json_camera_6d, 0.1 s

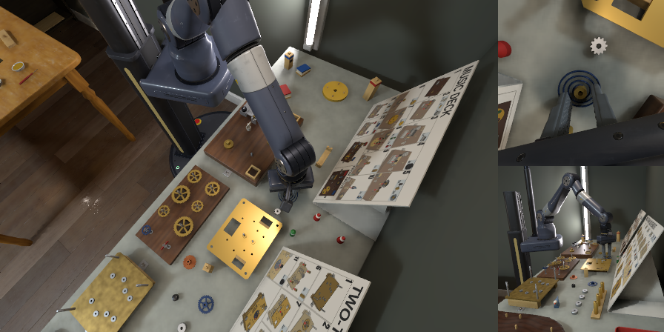R 114 75 725, 8 43 90, -99 11 3, 29. Base. Camera 720, -8 -42 -90
{"arm": {"position": [0.114, 0.075, 0.725], "rotation": [0.083, 0.898, -0.432, -0.994, 0.108, 0.034], "gripper": 0.029}, "base": [0.000, 0.000, 0.000]}

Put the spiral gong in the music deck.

{"arm": {"position": [0.115, 0.079, 0.734], "rotation": [0.083, 0.897, -0.434, -0.993, 0.109, 0.035], "gripper": 0.029}, "base": [0.000, 0.000, 0.000]}
